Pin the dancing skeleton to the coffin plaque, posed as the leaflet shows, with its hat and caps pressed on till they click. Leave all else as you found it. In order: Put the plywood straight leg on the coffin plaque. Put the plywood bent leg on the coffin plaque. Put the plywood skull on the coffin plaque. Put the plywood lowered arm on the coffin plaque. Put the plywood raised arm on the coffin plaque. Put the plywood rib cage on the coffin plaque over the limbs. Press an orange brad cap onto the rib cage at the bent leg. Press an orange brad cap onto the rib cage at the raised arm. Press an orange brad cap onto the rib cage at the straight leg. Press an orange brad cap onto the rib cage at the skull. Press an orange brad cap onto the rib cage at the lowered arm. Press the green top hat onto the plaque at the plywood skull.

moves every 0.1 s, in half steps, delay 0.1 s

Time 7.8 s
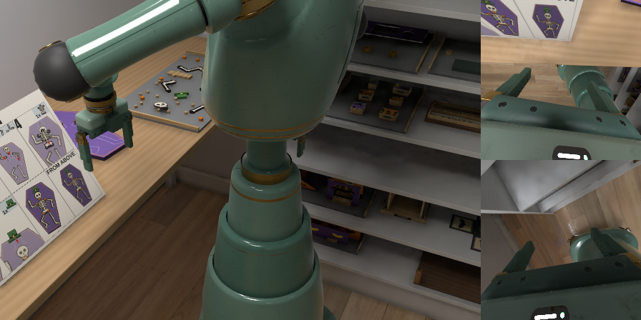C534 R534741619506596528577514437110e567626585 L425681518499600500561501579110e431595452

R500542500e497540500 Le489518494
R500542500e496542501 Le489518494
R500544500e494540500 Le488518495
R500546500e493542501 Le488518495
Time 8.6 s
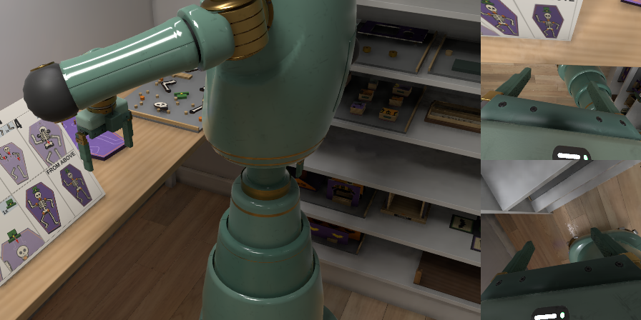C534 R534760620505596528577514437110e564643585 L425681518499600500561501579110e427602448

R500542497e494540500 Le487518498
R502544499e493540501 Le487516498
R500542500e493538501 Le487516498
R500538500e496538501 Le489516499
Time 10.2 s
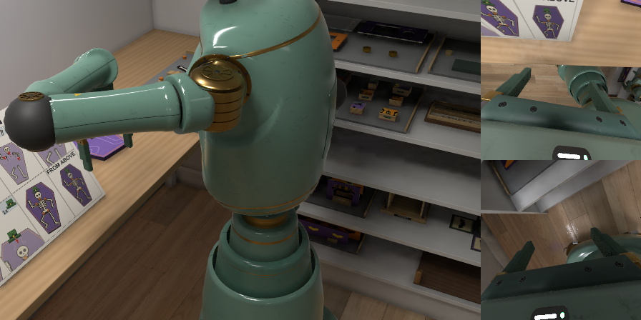C534 R534793619506596528577514437110e559674585 L425681518499600500561501579110e417614446

R500520500e494518500 L500500500e494506502
R502518499e494516500 Le494508502
R500514500e496512501
R500512500e496510501 L500502500
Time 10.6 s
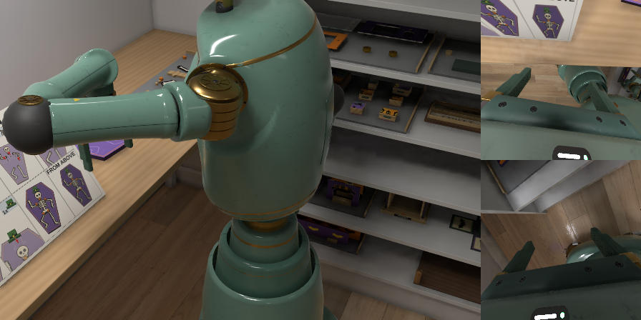C534 R534797619506596528577514437110e558678585 L425681518499600500561501579110e416616446

R500508500e497508500
R500504500e500504500
Re500502500
hold
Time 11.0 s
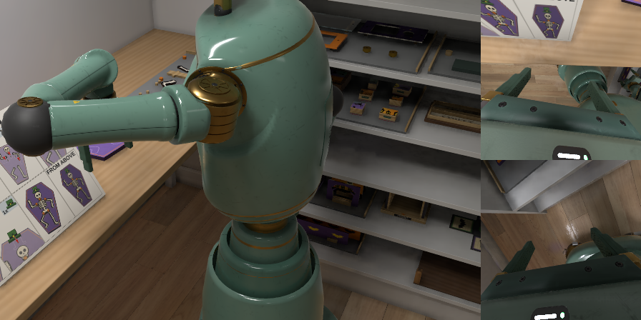C534 R534799619505596528577514437110e558680585 L425681518499600500561501579110e416616446

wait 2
B500500499
B500499495
B500498488
B499497480
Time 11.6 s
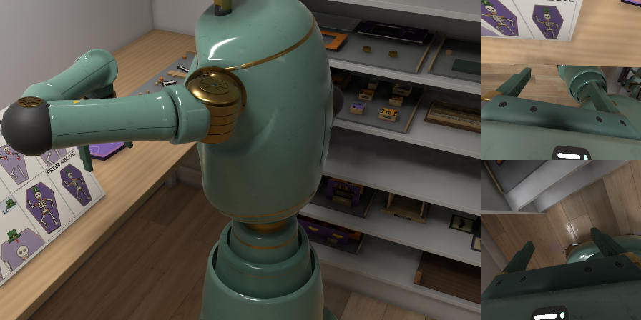C534 R534798619506596528576514437110e558680585 L425681518499600500562501579110e415616447

B499496472
R500500500 B499495465
B498494458
B498493451
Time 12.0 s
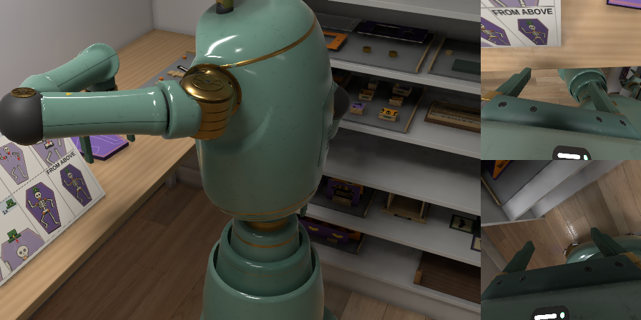C534 R541799619508596528571514431110e562680583 L425681527499600500568501574110e409616457

B498493445
B498492440
B497491435
B497490429
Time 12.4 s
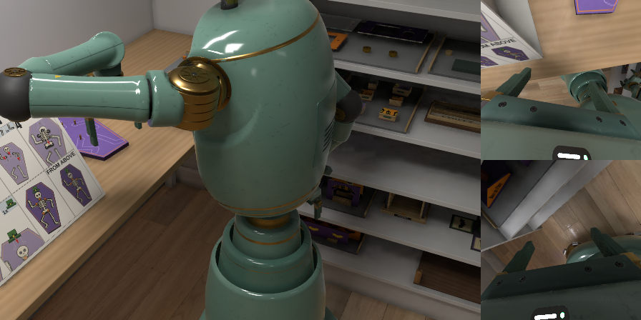C534 R555799617512596526560514421110e570680578 L426681544499600500578501562110e399616477

B497489425
B497489422
B496489418
B496488416
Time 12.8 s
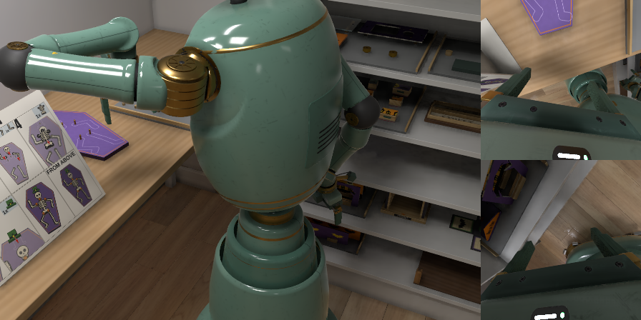C534 R574799611517596523541514410110e580680570 L432681568499600500590501544110e391616508

B496488415
B496488414
B497488414
B497488415
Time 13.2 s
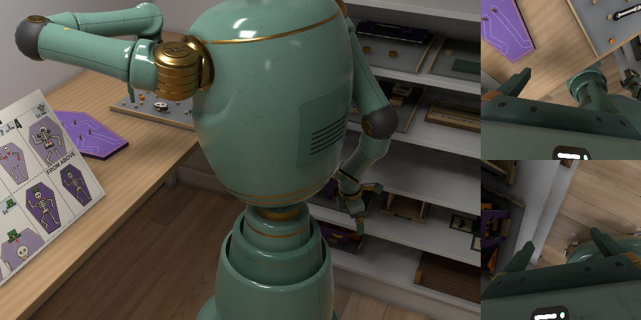C534 R593799598523596518517514402110e589680557 L445681592499600500598501520110e391616544

B496488416
B496489417
B497489420
B497489423
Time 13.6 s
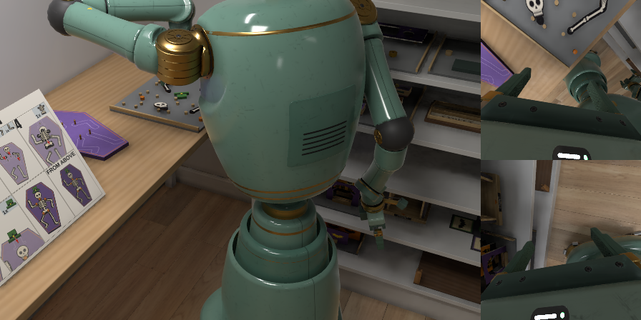C534 R609799582526596512492514401110e594680543 L463681613499600500600501495110e399616580

B497490427
B497491431
B497491437
B498492443
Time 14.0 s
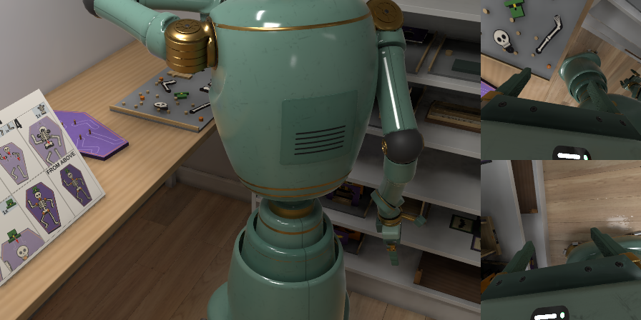C534 R618799565528596506471514405110e596680530 L483681626499600500596501473110e413616608

B498493449
B498493455
B499494462
B499496468
